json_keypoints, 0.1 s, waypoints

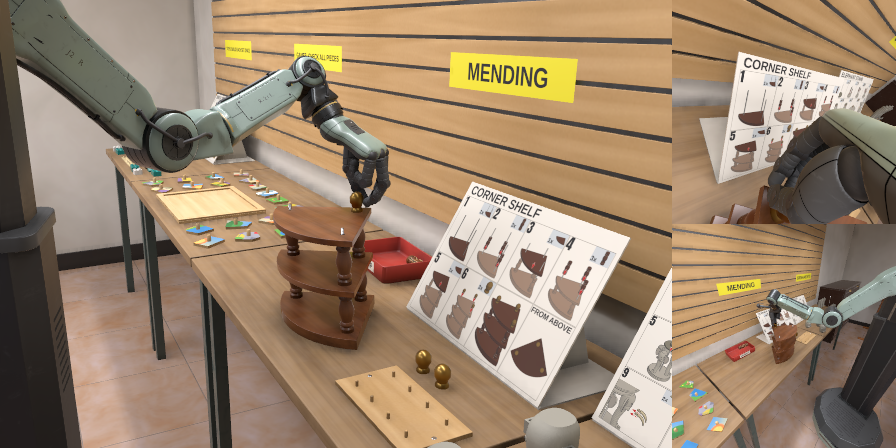R 382 -613 251, 0 -1 -100, -64 -77 1, 0, tips 25 52 146, 31 67 150, 8 69 149, -13 52 68. Base. Camera -854 -306 576, 94 -19 -29, -20 -98 0
{"arm": {"points": [381.9, -611.7, 370.7, 388.4, -605.1, 250.7, 375.6, -620.5, 250.8], "thumb": [24.9, 51.8, 145.8], "index": [30.5, 67.1, 149.5], "middle": [8.1, 68.6, 148.7], "ring": [-13.3, 52.0, 67.7]}, "base": [0.0, 0.0, 0.000]}

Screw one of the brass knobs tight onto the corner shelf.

{"arm": {"points": [382.3, -608.8, 368.1, 389.0, -601.0, 248.1, 375.4, -617.4, 248.2], "thumb": [20.1, 46.6, 147.1], "index": [30.5, 66.2, 149.2], "middle": [7.8, 67.6, 148.4], "ring": [-13.3, 51.0, 69.7]}, "base": [-0.9, 0.0, 0.000]}
